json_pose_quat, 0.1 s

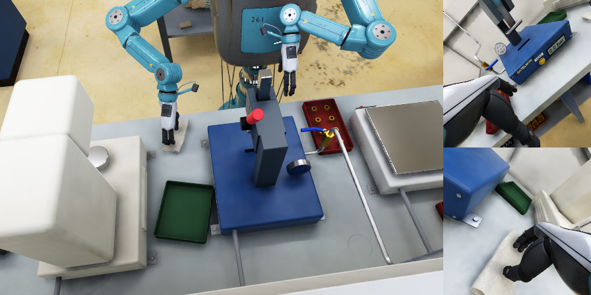R 449 -391 895, 1 0 -100, 95 -32 0, 44, tips 15 17 124, 21 76 125, 4 76 125. L 325 30 974, 0 0 -100, -100 0 0, 96, tips 15 12 123, 21 -106 124, 4 -106 125. Camera 1044 -277 1776, -51 5 -86, 13 99 -2
{"right": {"position": [0.449, -0.391, 0.895], "rotation": [0.001, 0.811, 0.585, 0.002], "gripper": 0.044, "thumb": [0.015, 0.017, 0.124], "index": [0.021, 0.076, 0.125], "middle": [0.004, 0.076, 0.125]}, "left": {"position": [0.325, 0.030, 0.974], "rotation": [0.000, -0.707, 0.707, 0.000], "gripper": 0.096, "thumb": [0.015, 0.012, 0.123], "index": [0.021, -0.106, 0.124], "middle": [0.004, -0.106, 0.125]}}

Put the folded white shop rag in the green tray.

{"right": {"position": [0.448, -0.392, 0.891], "rotation": [0.001, 0.811, 0.585, 0.003], "middle": [0.004, 0.077, 0.125]}}
